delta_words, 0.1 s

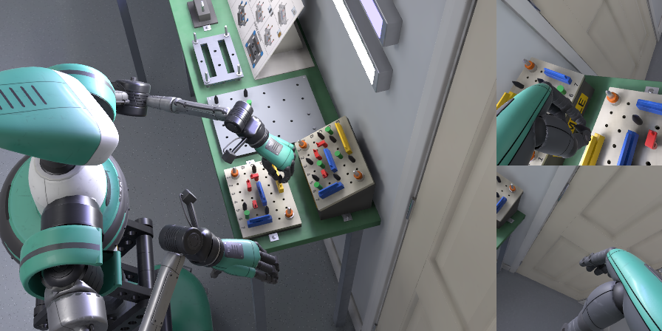R -69 1312 603, 0 100 0, 99 0 14, 96, tips 15 -12 123, 21 106 124, 4 106 125, -13 107 122, -28 104 102. L 13 1568 979, 5 100 -1, -90 5 43, 0, tips 15 -36 124, 16 -57 126, 6 -44 66, -10 -42 59, -22 -40 54. Base. Camera 1652, -4 84 55, 100 4 0

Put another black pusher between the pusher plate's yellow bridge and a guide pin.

R right 0t500500500 L right 8 down 34 near 19 tipnear 1 tipleft 1 close 1t501492498i501507497m500500500r500500500l501499499 B500500500
